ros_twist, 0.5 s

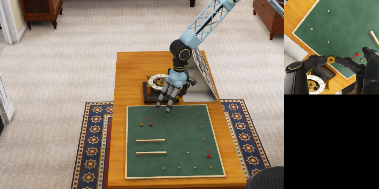R 726 9 125, 1 2 -100, 54 84 2, 20, tips 0 -24 158, 30 101 173, 0 19 160, -30 106 171. Camera 600 1388 1205, 17 -78 -61, -98 -21 -1

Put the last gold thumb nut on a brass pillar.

twist: {linear: {x: 0.054, y: -0.175, z: 0.012}, angular: {x: 0.00, y: 0.00, z: 0.21}}
gripper: {position: 0.005}
thumb: {thumb_x: 0.000, thumb_y: 0.000, thumb_z: 0.000}
index: {index_x: 0.000, index_y: 0.000, index_z: 0.000}
middle: {middle_x: 0.000, middle_y: 0.000, middle_z: 0.000}
ring: {ring_x: 0.000, ring_y: 0.000, ring_z: 0.000}
